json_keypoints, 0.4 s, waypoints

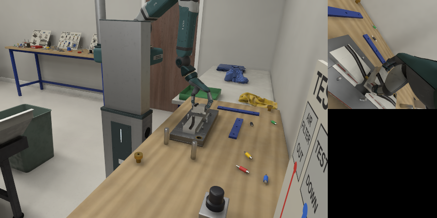R -29 -391 103, -22 -1 -97, 6 -100 0, 50, tips 14 15 124, 21 79 125, 4 80 126. Base. Camera -1064 -670 490, 85 39 -36, 43 -90 4
{"arm": {"points": [-1.7, -389.7, 220.0, -30.9, -356.5, 103.2, -26.5, -426.0, 103.1], "thumb": [14.5, 14.7, 124.4], "index": [20.7, 79.0, 125.3], "middle": [3.8, 79.5, 125.6]}, "base": [0.0, 0.0, 0.000]}

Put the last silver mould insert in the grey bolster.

{"arm": {"points": [-3.2, -387.6, 210.8, -31.7, -362.0, 93.8, -28.1, -416.7, 93.9], "thumb": [18.5, 51.7, 113.4], "index": [20.2, 55.4, 120.4], "middle": [4.2, 65.0, 122.1]}, "base": [0.1, 0.0, 0.000]}
